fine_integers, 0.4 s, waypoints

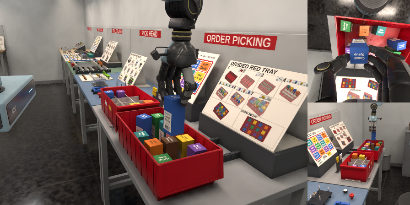R 657 -70 298, 0 2 -100, -19 98 2, 47, tips 0 -35 176, 30 34 178, 0 35 178, -30 28 177. Base. Camera 380 -726 508, 27 91 -31, 96 -28 2
65661,-7040,29844,-3052,31227,294,4673,0,-3535,17562,3034,3395,17833,0,3468,17822,-3034,2764,17691,0,0,0

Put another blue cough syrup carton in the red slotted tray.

62560,4605,29877,-2805,31237,-68,3157,0,-2567,17362,3034,2704,17648,0,2670,17626,-3034,2738,17689,6,1,-2
